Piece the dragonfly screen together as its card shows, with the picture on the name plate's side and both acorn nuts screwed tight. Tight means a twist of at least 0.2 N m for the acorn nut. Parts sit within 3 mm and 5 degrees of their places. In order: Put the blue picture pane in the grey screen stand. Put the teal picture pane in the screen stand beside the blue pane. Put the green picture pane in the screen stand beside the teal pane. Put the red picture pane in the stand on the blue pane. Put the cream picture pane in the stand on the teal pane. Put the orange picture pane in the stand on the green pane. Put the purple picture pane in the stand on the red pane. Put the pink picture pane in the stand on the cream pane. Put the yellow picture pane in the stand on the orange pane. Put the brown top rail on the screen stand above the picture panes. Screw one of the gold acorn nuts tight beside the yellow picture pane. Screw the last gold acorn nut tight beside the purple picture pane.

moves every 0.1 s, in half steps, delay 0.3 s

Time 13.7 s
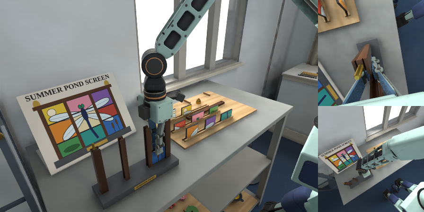C527 R496603380499600500562501421011e556469381

R500472500
R501444498
R501414498498500499500
R500394500
R497382500
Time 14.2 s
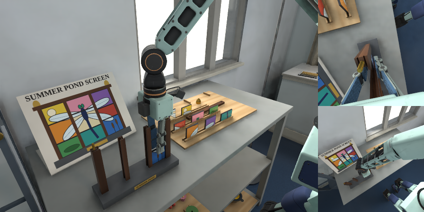C527 R496599380499600500562501421022e557467381

R507388508
R529410528
R555440550
R576480569
R585510576501502498500
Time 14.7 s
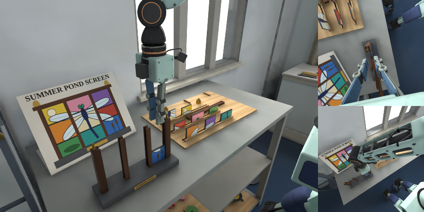C527 R498570381499600500562500421022e571456376

R587528577
R588536579
R585542576498500499500
R586546575
R586548575500502500500
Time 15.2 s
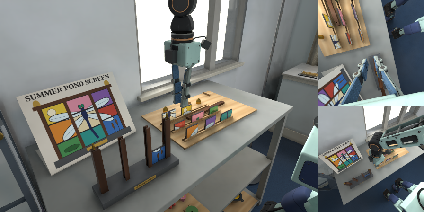C527 R519569401500600500561500421022e586449376

R585548573
R582546574
R584548575
R583548572501502498500
R583546572
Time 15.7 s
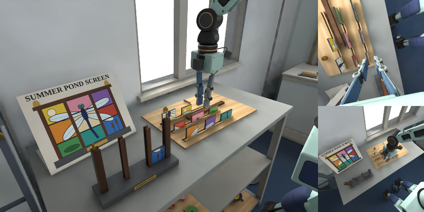C527 R542582421499600499561500420022e593451384

R579544571
R572540564
R551530545
R532518527
R514508511
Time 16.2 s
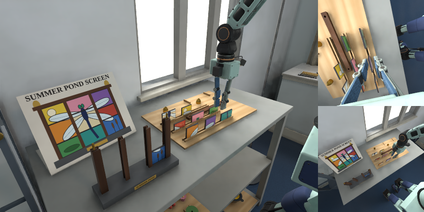C527 R564595441500600499560499420022e599457397

hold
hold
hold
hold
R509506512
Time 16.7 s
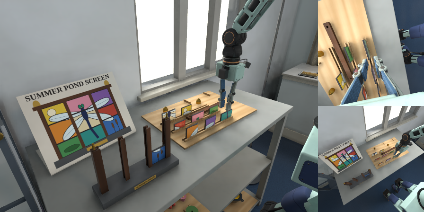C527 R570598446500600500560500420022e602460402

R517514523
R521522529
R520528526
R515534517
R507536508
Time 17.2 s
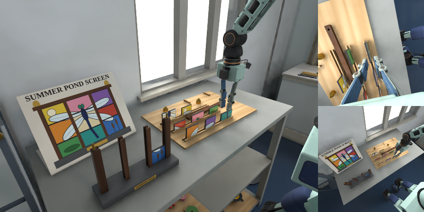C527 R572600449500600500560500420022e603461404

R502534501
R500526500502500501478
R500516500
hold
hold
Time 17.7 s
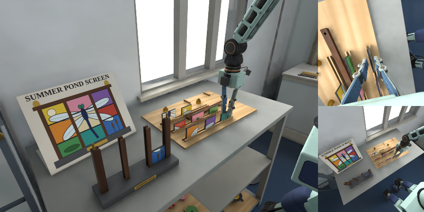C527 R575609452500600499560500420022e603467411

hold
hold
R501496498
R500476500
R498450499
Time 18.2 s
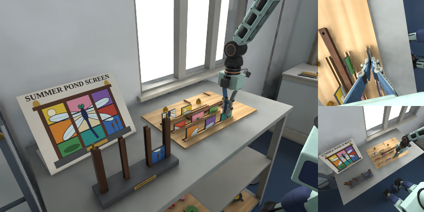C527 R575610452499600500560500420005e602468412

R491418493
R478398480
R453406459
R428426439
R414442425
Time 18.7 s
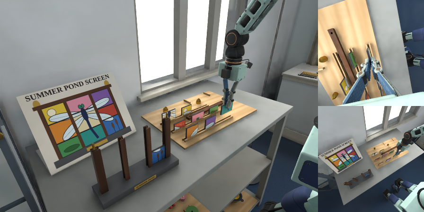C527 R573597451499600501560501420004e605462405

R412448424498498499500
R413450423
R412450421
R410450420
R412452424
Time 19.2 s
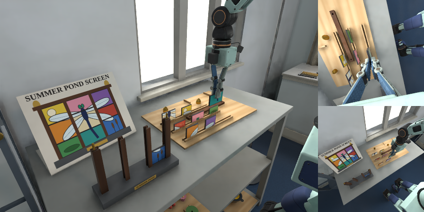C527 R553578433500600501560501420004e600451387

R412452424
R410454423
R410460420
R408468419499498502500
R407480418
